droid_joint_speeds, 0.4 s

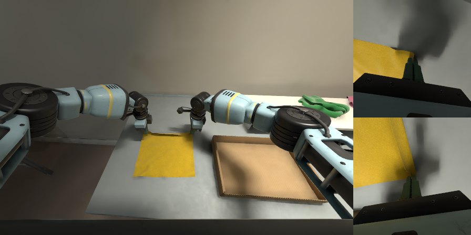R joints 99 15 -99 62 89 -71 -42, 587 -87 29, 0 9 -100, 100 0 0, 2. L joints 112 18 -124 66 -74 60 -47, 589 167 29, 0 0 -100, 100 -1 0, 2. Torso joints 455. Base. Head 0 46. Camera 165 0 572, 70 0 -72, 0 -100 0

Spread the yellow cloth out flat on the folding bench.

[0.15, 0.16, -0.01, 0.41, -0.08, 0.00, 0.27, 0.98, 0.26, 0.12, -0.10, 0.39, -0.06, -0.08, 0.24, 1.00, -0.002, 0.000, 0.000, 0.000, 0.00, 0.00]
